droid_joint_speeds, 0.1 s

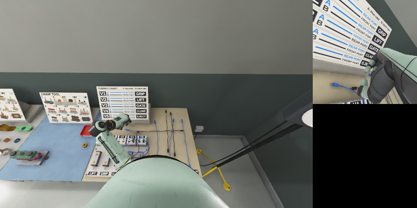R joints -46 12 107 -48 -102 57, 532 241 180, 13 -13 -98, 85 -49 18, 9, tips 23 36 128, 24 77 131, 8 52 89, -13 49 79. Torso joints 705. Base. Head 0 49. Camera 108 0 903, 66 0 -75, 0 -100 0

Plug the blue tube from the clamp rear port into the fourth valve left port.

[0.26, 0.17, -0.40, 0.31, -0.06, 0.56, 0.92, 0.000, 0.000, 0.000, 0.000, 0.000, 0.000, 0.000, 0.000, 0.000, 0.000, 0.000, 0.000, 0.000, 0.000, 0.000, 0.00, 0.00, 0.00]
